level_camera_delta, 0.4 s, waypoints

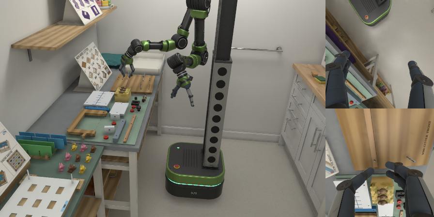R -240 822 2111, -2 100 -1, 100 2 -6, 25, tips 0 -22 146, 12 21 147, -12 21 147. L 140 780 1631, 1 100 6, 72 3 -69, 126, tips 0 75 145, 12 -74 147, -12 -74 147. Base. Camera 949, 1 46 89, 100 -3 0

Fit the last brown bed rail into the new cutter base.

R499500499500500500500t500500500i500500500m500500500 L499501498 B478606498
